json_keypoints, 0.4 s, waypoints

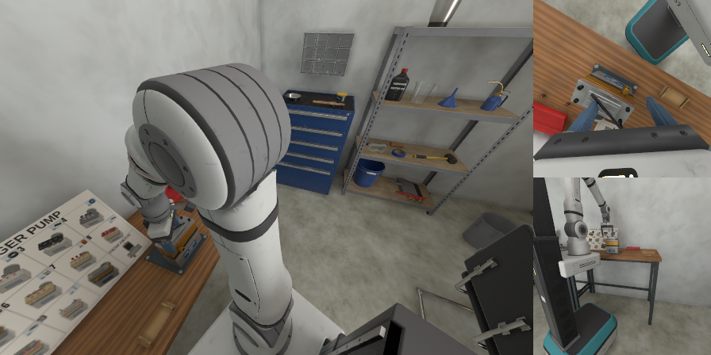R 412 26 980, 6 -2 -100, -79 61 -6, 86. Base. Head -51 40. Camera -15 81 1496, 48 -59 -65, -77 -63 0
{"arm": {"points": [405.2, 28.3, 1099.8, 454.5, -6.2, 983.1, 370.2, 58.4, 977.0]}, "base": [0.0, 0.0, 0.000], "head": [-0.886, 0.701]}

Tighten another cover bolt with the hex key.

{"arm": {"points": [389.0, 33.1, 1096.7, 428.1, 1.2, 976.8, 350.8, 65.2, 976.5]}}
